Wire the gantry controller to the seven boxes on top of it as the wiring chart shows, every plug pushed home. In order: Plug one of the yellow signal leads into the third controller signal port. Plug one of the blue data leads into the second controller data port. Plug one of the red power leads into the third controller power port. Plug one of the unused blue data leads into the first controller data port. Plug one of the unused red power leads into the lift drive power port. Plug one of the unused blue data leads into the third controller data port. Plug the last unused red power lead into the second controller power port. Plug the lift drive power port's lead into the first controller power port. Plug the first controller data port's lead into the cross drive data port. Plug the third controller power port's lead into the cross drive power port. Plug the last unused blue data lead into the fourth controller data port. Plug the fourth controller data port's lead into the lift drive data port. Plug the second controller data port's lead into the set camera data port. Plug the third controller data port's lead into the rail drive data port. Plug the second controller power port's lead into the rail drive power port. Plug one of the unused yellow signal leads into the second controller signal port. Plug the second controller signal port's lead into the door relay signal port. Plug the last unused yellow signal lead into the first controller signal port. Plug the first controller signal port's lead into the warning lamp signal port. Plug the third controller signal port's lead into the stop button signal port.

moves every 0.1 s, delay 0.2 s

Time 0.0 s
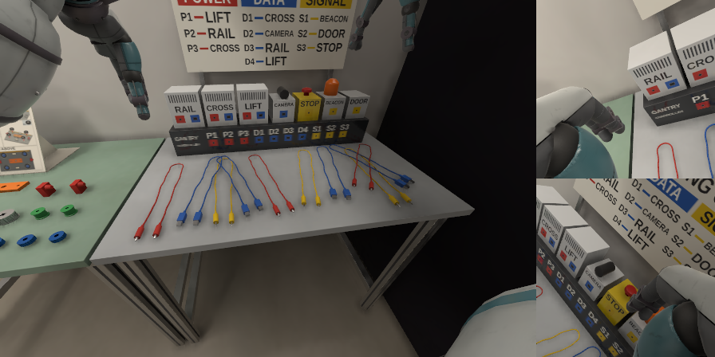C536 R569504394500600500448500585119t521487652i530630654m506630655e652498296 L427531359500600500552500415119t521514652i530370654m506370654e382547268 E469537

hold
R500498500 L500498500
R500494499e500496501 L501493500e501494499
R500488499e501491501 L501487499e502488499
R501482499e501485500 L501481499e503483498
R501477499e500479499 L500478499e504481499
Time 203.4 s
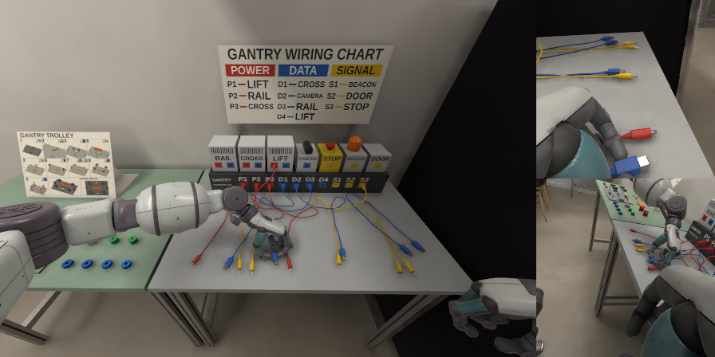C536 R603616275487596477413500549012t524536633i526581636m508554593e667527178 L506653337510588454403499478010t525464633i527424635m509444577e379580305 E500537

Lt499497500m500501509
Lt499499500m500500508
L500500500500502499500t500495498i501506498m500499502
L500500500500507499500t500494498i501507498m500500496
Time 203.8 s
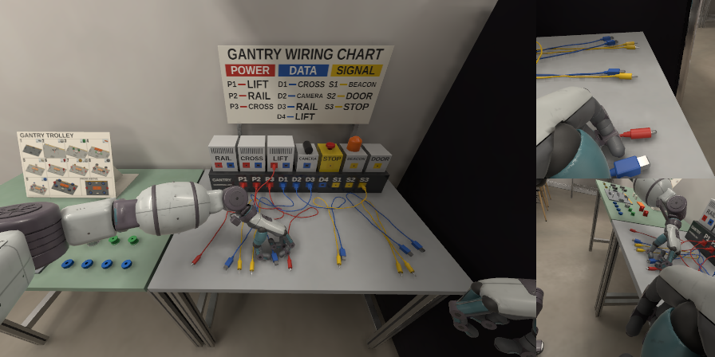C536 R603616275487596477413500549012t524536633i526581636m508554593e667527178 L506653337510588454403499478013t524466633i526418635m509446591e379580305 E500537

L500500499500513500500m500500496e513501509
L501500499500519500500t500502502i500496502m500500503
L501500498500519499500i499495502
L501502498500512500500i499495502
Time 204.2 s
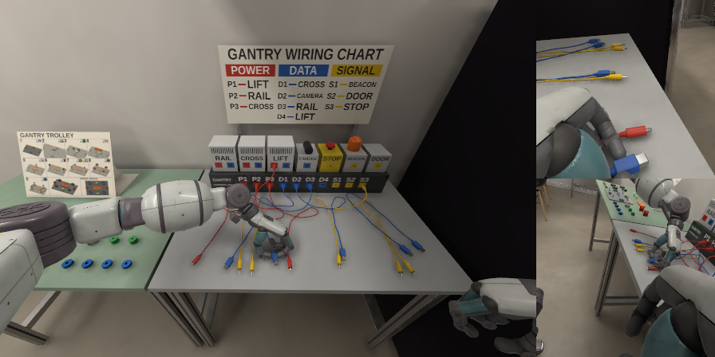C536 R603616275487596477413500549012t524536633i526581636m508554593e667527178 L505653337503588453400500495006t524461631i527423634m509446588e384581308 E500537

L499502498500505501500
L499502499t499502501
hold
hold
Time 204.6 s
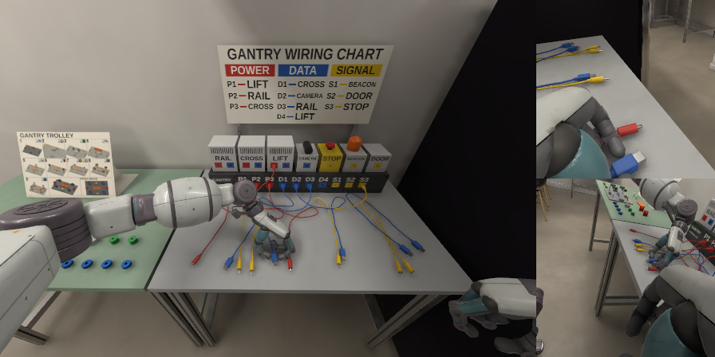C536 R602617275487596477413500549012t524536633i526581636m508554593e667527179 L505653336498588453400500506011t525463633i526419635m509446593e387582310 E500537

Lt499503501
Lt499498500i500503500
Lt499496500i500505500
hold
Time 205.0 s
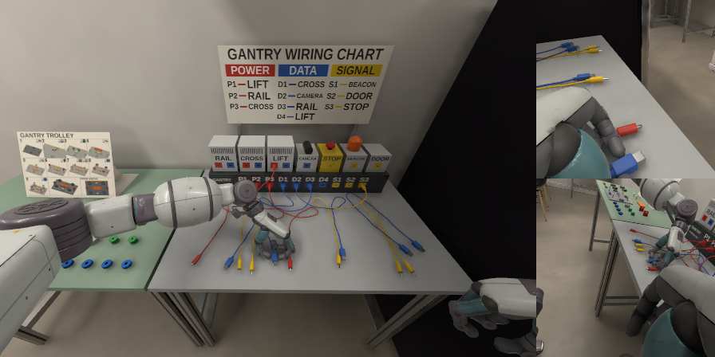C536 R602617275487596477413500549012t524536633i526581636m508554593e667527179 L505653336497588453400500506011t525464633i526419635m509446593e387582310 E500537

Li500505500
Li500505500
Lt499501500i500502499
Lt500494497i501507496m500500497
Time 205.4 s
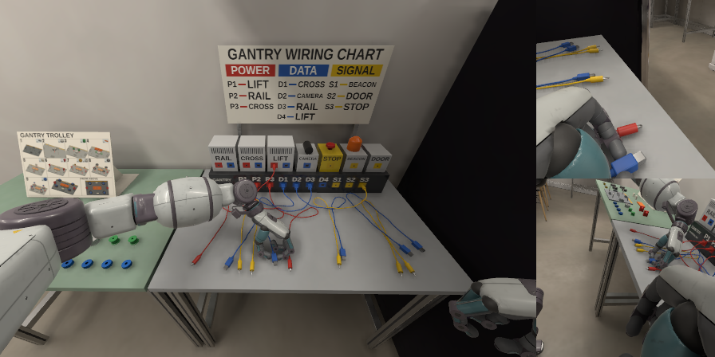C536 R603616275487596477413500549012t524536633i526581636m508554593e667527179 L505653336497588453400500506005t525461633i526425636m509446593e387582310 E500537

Lt501487494i503513493m500501496
Lt501484493i503515492
Lt502483493i503516492m500500496
Lm500500496
